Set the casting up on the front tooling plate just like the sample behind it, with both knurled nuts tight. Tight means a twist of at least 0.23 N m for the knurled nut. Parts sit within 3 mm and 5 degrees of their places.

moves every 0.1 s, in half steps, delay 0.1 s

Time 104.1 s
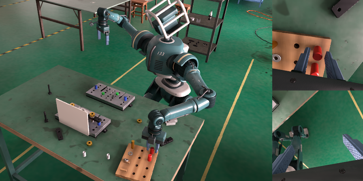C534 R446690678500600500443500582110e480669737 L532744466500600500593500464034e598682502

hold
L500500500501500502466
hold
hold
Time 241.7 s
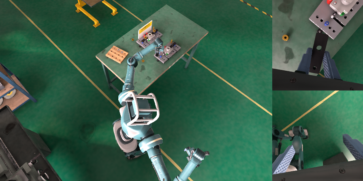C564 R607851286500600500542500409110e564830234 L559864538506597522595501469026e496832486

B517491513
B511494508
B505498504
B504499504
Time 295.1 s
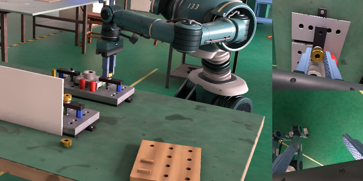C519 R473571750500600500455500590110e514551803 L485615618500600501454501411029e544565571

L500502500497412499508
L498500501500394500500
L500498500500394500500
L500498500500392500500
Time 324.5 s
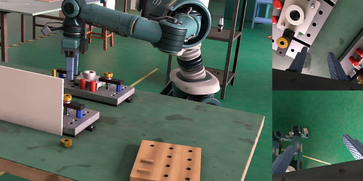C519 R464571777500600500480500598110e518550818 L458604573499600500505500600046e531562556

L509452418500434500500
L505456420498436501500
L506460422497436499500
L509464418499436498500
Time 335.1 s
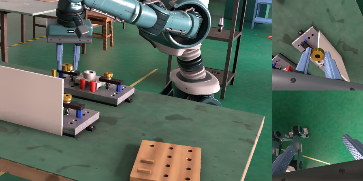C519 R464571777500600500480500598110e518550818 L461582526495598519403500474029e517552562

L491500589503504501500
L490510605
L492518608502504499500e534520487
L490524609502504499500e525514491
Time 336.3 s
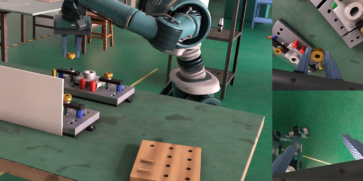C519 R464571777500600500480500598110e518550818 L455592589497598520402500482029e525562557

L489526608500504500500e456500519
L489526608501504502500
L488524606503504501500
L487530602502504499500
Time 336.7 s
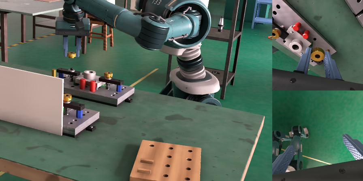C519 R464571777500600500480500598110e518550818 L453597612497598519401500484029e516562561

L488538588500504500500
L493548572
L496550543
L499546519
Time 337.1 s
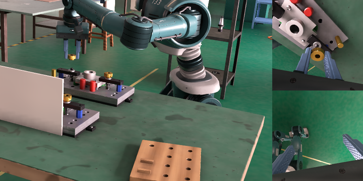C519 R464571777500600500480500598110e519550818 L451605631498598520401501487029e505565568

L502528504
L500510500
hold
hold
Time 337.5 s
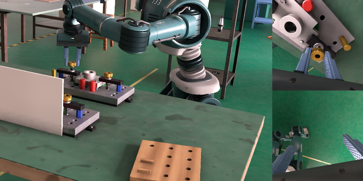C519 R464571777500600500480500598110e518550818 L450612633498598520401500487029e504568569

hold
L502500499
L504500498
L501502497
L499502498
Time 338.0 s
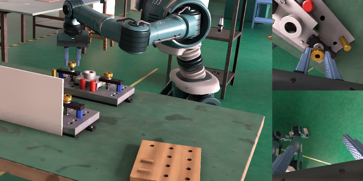C519 R464571777500600500480500598110e519550818 L451612633498598520401500487029e505568569

L500504500
L500506500
L500508500
L500508500
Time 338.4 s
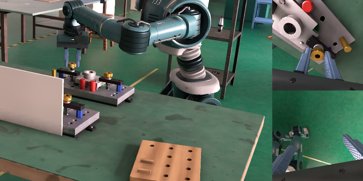C519 R464571777500600500480500598110e519550818 L451613633498598520401500487029e505568569

hold
hold
L500504500500508500500
L500504500500516500500
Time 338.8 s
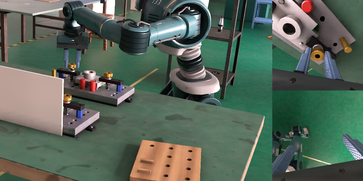C519 R464571777500600500480500598110e519550818 L451614633497598520401500487029e505569569

L499502498500526500500
L499502498500534500500
L499502498500536500500
L502504499500538500500
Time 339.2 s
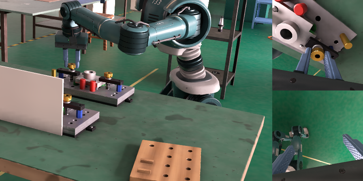C519 R464571777500600500480500598110e519550818 L451614633502598521400500507029e504569569

L502504499498538501500
L502504499498538501500
L502504499499538498500
L502504499499538498500
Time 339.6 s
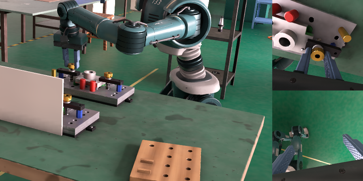C519 R464571777500600500480500598110e519550818 L451614633507598519406500534029e502569571

L502504499500538500500
L502504499500538500500
L502504499497538499500
L502504499497538499500
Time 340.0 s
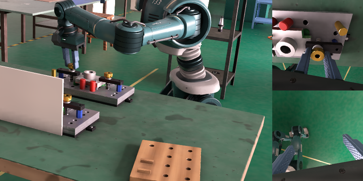C519 R464571777500600500480500598110e519550818 L451614633512598517419500558029e500570573

L501504497499538498500e488494511
L501504497500536500500
L501504497500536500500
L499502498497536499500
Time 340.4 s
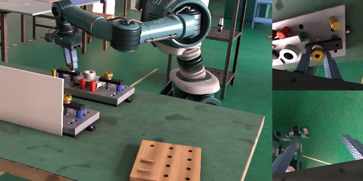C519 R464571777500600500480500598110e519550818 L451614633516598513437499578029e498569575

L499502498497530499500
L501502497498522501500
hold
hold
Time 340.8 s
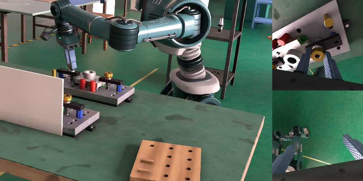C519 R464571777500600500480500598110e519550818 L451614633518598510454500589029e496569576

hold
L500500500500500500500
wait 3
L500500500500500500515
L500500500500500500511
hold
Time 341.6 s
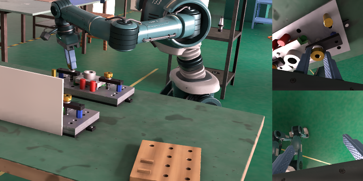C519 R464571777500600500480500598110e519550818 L451614633518598510454499589030e496569576

hold
L500500500498500501500
L500502500494500506500
L499502498492500511500
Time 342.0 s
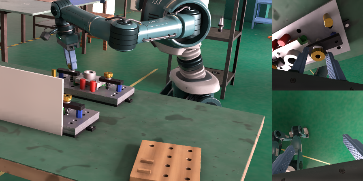C519 R464571777500600500480500598110e519550818 L451614632518598510454500589040e496569576

L500500500490500519500
L500498500489500522500
L500498500490500519500
L498500501493500513500
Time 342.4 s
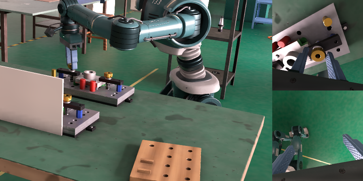C519 R464571777500600500480500598110e519550818 L451614633506600503454500589040e497567575

L498500501
hold
hold
L500500500500460500497
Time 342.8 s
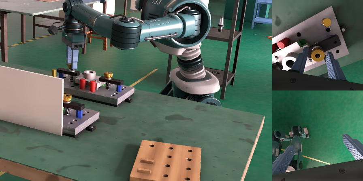C519 R464571777500600500480500598110e519550818 L451614633500600500454500589040e498567574

L500500500500422500507
L500500500500404500500
L500500500500404500500
L500502500500400500500
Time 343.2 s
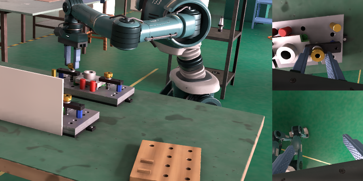C519 R464571777500600500480500598110e519550818 L451614633500600500420500560037e498567574

L500502500500400500500
L501500502500402500500
L501500502502418499463e500494500
L500500500502488499500
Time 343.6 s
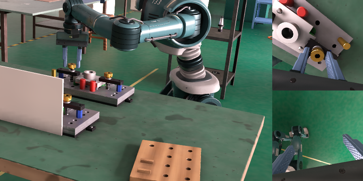C519 R464571777500600500480500598110e519550818 L451614633500600500400500492037e498568575

L499500498500564500500
L499500498500606500500
L499500498498612501500
L500500500498612501500
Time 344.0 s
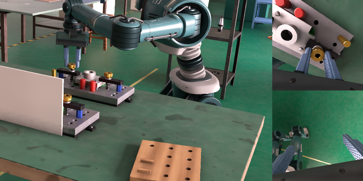C519 R464571777500600500480500598110e519549818 L451614633501600500402501519029e498567574

L500500500498612501500
L500500500500612500500
L499500498500614500500
L499500498500614500500
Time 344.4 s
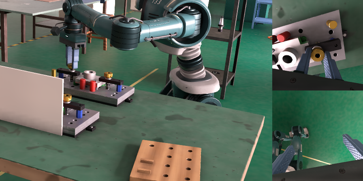C519 R464571777500600500480500598110e519549818 L451614633500600499446501584029e498567575

L500500500500612500500
L500500500500612500500
L500500500500614500500e498492501
L500500500500614500500
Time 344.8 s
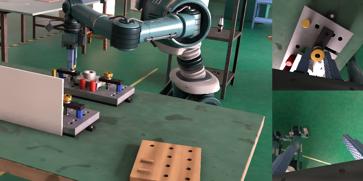C519 R464571777500600500480500598110e519549818 L451614632500600500525500597029e498568575

L500500500500614500500
L500500500500614500500
L500500500500612500500
L500500500500614500500
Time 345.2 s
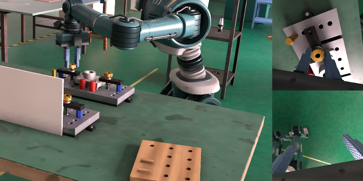C519 R464571777500600500480500598110e519550818 L451614632500600500588500548029e498567575

L500502500500614500500
L500500500500612500500
L500500500500614500500
L500500500500614500500
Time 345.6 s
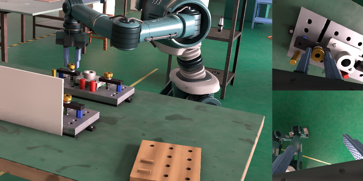C519 R464571777500600500480500598110e519550818 L451614632500600500595501468029e498567575

L500502500500612500500e500496500
L500502500500612500500
L500502500500614500500
L500500500500612500500
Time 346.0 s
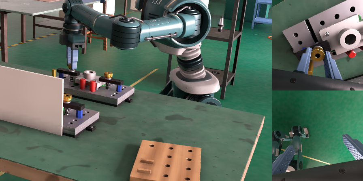C519 R464571777500600500480500598110e519550818 L450614632500600501541501409029e498567575

L499500498500614500500
L499500498500612500500
L499500498500604500500
L499500498498568501500
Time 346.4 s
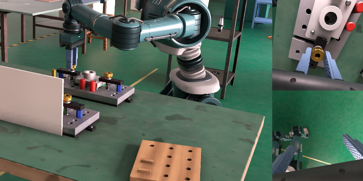C519 R464571777500600500480500598110e519550818 L450614633501600501462501408029e498567575

L500500500498526501500
hold
hold
L499500498500456500514e503492496
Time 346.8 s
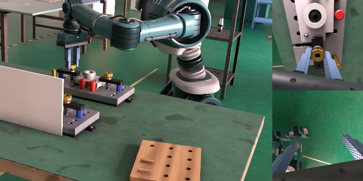C519 R464571777500600500480500598110e519550818 L450614633501600501436501423029e498567575

L499500498500410500508
L500500500500390500500
L500500500500386500500
L500500500500386500500
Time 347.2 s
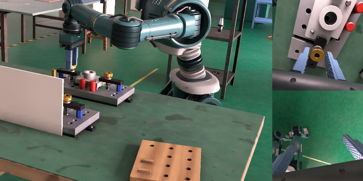C519 R464571777500600500480500598110e519550818 L450614632500600501482501402037e498567574

L500500500500388500500
L500500500500388500500
L500500500500388500500
L500500500500388500500
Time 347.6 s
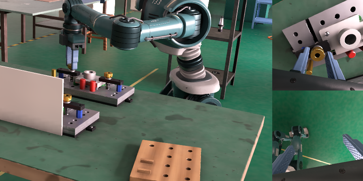C519 R464571777500600500480500598110e519550818 L450614632500600501560501420037e498567574

L500500500500388500500
L501500502500388500500e500494500
L501500502500388500500
L500500500500386500500
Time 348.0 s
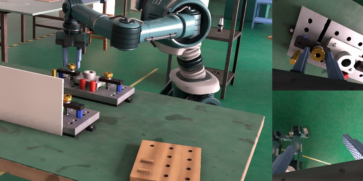C519 R464571777500600500480500598110e519550818 L451614632499600500599501489037e498567574

L502502499500386500500
L502500499500386500500
L500500500500386500500
L498500501500386500500
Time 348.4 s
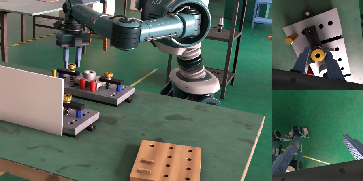C519 R464571777500600500480500598110e519550818 L451614632500600500576501565037e498567574

L500500500500388500500
L500500500500386500500e500498500
L500500500500388500500
L500500500500388500500
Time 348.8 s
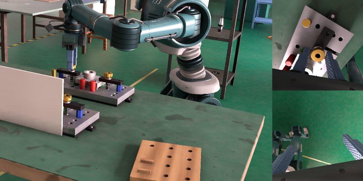C519 R464571777500600500480500598110e519549818 L451614632500600500503500600037e498568574

L500500500500388500500
L502500499500388500500
L502500499500388500500e498492501
L500500500500388500500
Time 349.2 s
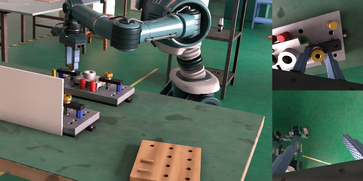C519 R464571777500600500480500598110e519549818 L451614632500600500429500570037e498568574

L498500501500388500500
L500500500502388499500
L500500500500400500463
L500500500500478500500
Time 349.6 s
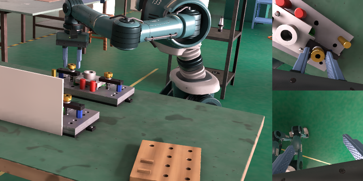C519 R464571777500600500480500598110e518550818 L451614632500600500400500496037e498567574

L498500501500562500500
L500500500500604500500
L500500500500612500500
L500500500500614500500
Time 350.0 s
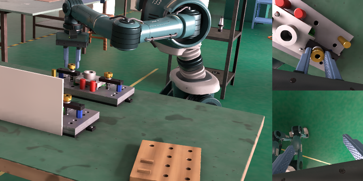C519 R464571777500600500480500598110e518550818 L451614632500600500402500518029e498568574

L500500500500614500500
L500500500500614500500
L500500500500612500500
L502500499500612500500e500492500
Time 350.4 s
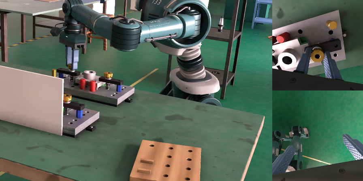C519 R464571777500600500480500598110e518550818 L451614632500600500446500584029e498568574

L502500499500612500500
L502500499500612500500
L502500499497614499500
L499500498497612499500
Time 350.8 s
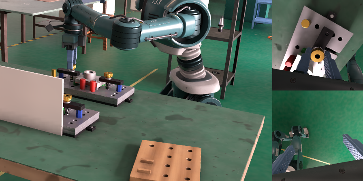C519 R464571777500600500480500598110e519550818 L451614632500600500525500597029e498567574

L499500498500612500500
L501500497500614500500
L502500499498614501500
L500500500498612501500
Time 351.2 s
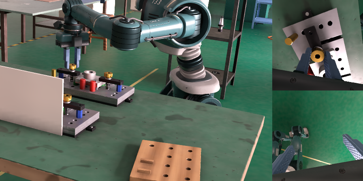C519 R464571777500600500480500598110e519550818 L451614632500600500588500548029e498567574

L500500500500614500500
L500500500500612500500
L500500500500614500500e500494500
L500500500500614500500
